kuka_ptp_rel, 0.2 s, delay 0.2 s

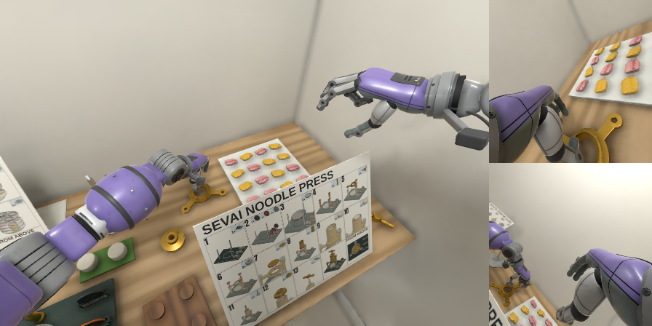R joints 33 59 -10 119 90 -52 -19, 449 -183 362, 32 38 -87, 56 66 50, 60, tips 15 10 124, 24 85 125, 7 85 125, -10 40 66. L joints 44 28 -48 77 27 -46 25, 552 140 38, 7 -2 -100, -96 25 -7, 27, tips 16 -17 107, 16 -74 108, 6 -44 74, -10 -40 66. Torso joints 526. Base. Head 0 48. Camera 98 0 621, 67 0 -74, 0 -100 0

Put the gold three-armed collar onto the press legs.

R: GRIP(59.5)
L: PTP_REL {A1 -0.16, A2 -0.40, A3 -0.11, A4 -1.16, A5 -0.14, A6 0.98, A7 -0.24}
L: GRIP(19.3)
L: SET_thumb({thumb_x 0.1, thumb_y -1.7, thumb_z -0.1})
L: SET_index({index_x 0.0, index_y 3.2, index_z -0.2})
L: SET_middle({middle_x 0.5, middle_y 0.0, middle_z 1.3})
L: SET_ring({ring_x 0.0, ring_y 0.6, ring_z 1.6})
